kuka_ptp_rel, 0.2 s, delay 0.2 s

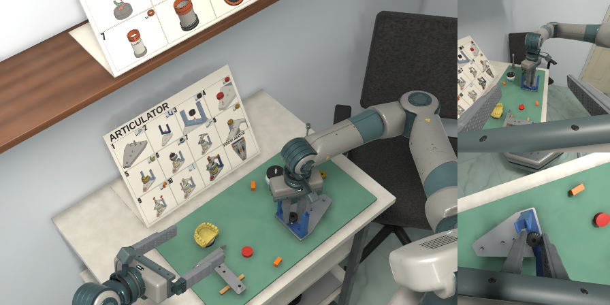R joints 75 57 -80 123 -99 92 -75, 497 -289 62, 0 0 -100, 64 77 0, 27. L joints 55 33 -24 109 -66 81 -17, 537 65 348, -13 -94 -33, -97 5 23, 128. Torso joints 711. Camera 38 586 1522, 39 -51 -77, -81 -59 -2

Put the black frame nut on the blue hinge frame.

R: GRIP(14.2)
